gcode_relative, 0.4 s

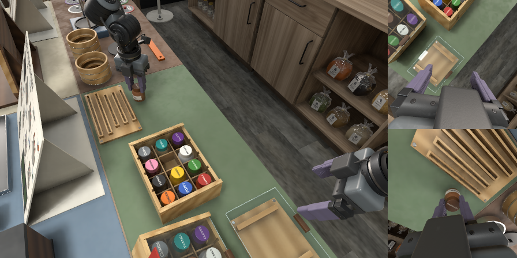R 151 -319 857, 0 0 -100, 6 -100 0, 33. L 431 229 969, -11 -41 -91, -97 25 0, 94. Base. Camera 711 61 1415, -61 -19 -77, -31 95 1

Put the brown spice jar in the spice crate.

T1 G91 G1 X0.6 Y-0.8 Z27.1 A-0.1 B-0.1 C8.8 S29.5
